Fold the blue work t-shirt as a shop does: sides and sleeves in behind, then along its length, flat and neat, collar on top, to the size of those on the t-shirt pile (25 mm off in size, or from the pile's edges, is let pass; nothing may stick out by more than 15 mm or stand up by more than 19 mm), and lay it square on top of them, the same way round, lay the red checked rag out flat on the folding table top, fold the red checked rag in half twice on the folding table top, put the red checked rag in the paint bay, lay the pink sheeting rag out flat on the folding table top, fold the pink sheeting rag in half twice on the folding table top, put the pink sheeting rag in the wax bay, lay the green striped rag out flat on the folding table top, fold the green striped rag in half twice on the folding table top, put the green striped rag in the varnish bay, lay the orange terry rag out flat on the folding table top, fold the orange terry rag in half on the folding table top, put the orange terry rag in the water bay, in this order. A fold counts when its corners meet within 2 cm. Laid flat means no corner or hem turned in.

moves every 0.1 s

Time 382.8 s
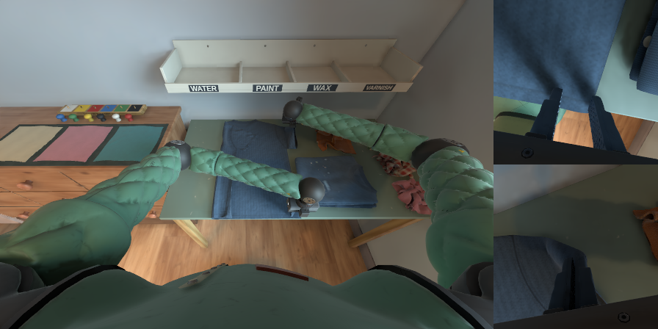C553 R568648444529579554595484472002e645590329 L554674318501600499600499500032e433613351 E500552

L500503499
hold
hold
hold
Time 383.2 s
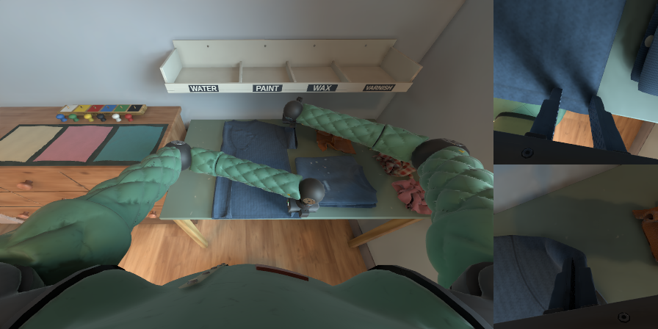C553 R568649444529579554595484472002e645590329 L554675318500600499600500500033e433613351 E500552

L499501499500500500497
L499501499500500500490
hold
L500501499501500499497
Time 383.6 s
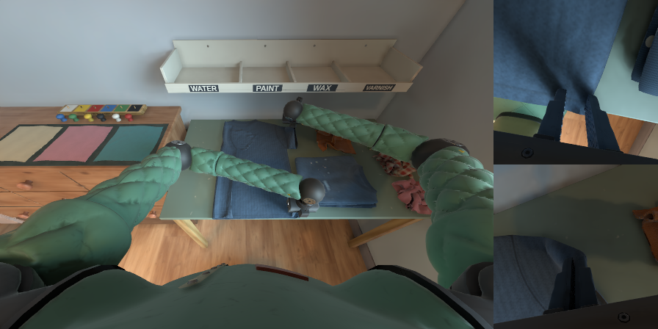C553 R568649444529579554595484472002e645590329 L554675318500600500600500500021e433613351 E500552

hold
L499501499500500500500
L499501499500500500490
hold
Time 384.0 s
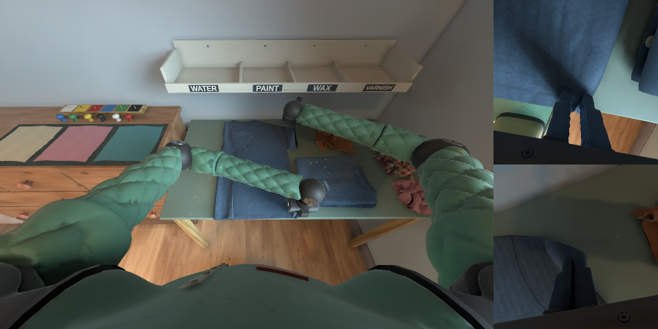C553 R568649444529579554595484472002e645590329 L554674318500600500600500500012e433613351 E500552

L500501499500500499497
hold
hold
L499501499500500500495
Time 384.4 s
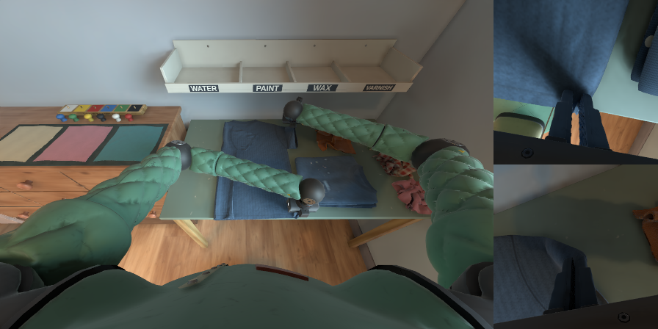C553 R568648444529579554595484472002e645590329 L554674318500600500600500500004e433613351 E500552

L499501499500500500495
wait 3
L500501499500500500490
hold
hold
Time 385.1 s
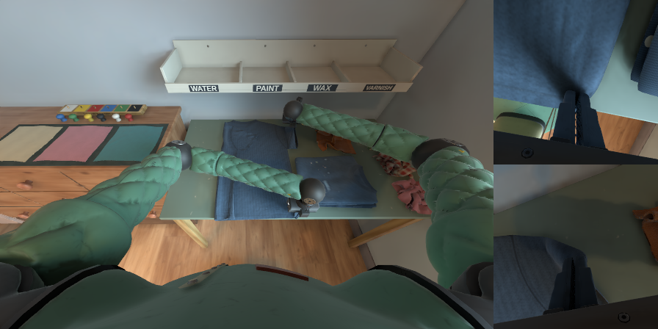C553 R568648444529579554595484472002e645590329 L554674319500600500600500500003e434613352 E500552

L499501499
hold
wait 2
R494495499500498498500 L499498499500500498500
R487491499500496497500 L499494499500500496500
